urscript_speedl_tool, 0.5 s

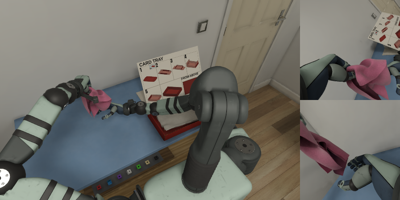R -240 733 636, -75 4 -66, -66 1 75, 49, tips 13 9 104, 17 70 105, 3 71 105, -11 71 102. L -254 562 617, 0 93 37, -1 37 -93, 0, tips 12 -32 106, 17 -44 106, 3 -42 106, -11 -38 102. Base. Camera 911, 0 71 71, 100 0 0

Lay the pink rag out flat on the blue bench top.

speedl(in_tool([0.011, 0.007, 0.036, 0.01, 0.01, -0.01]), a=5) # right
rq_move(98) # right
set_thumb([0.000, 0.000, 0.000]) # right
set_index([0.000, 0.000, 0.000]) # right
set_middle([0.000, 0.000, 0.000]) # right
set_ring([0.000, 0.000, 0.000]) # right
speedl(in_tool([-0.001, 0.001, 0.000, 0.00, 0.00, 0.00]), a=5) # left
rq_move(255) # left
set_thumb([0.000, 0.000, 0.000]) # left
set_index([0.000, 0.000, 0.000]) # left
set_middle([0.000, 0.000, 0.000]) # left
set_ring([0.000, 0.000, 0.000]) # left
set_base([0.000, 0.000, 0.000])
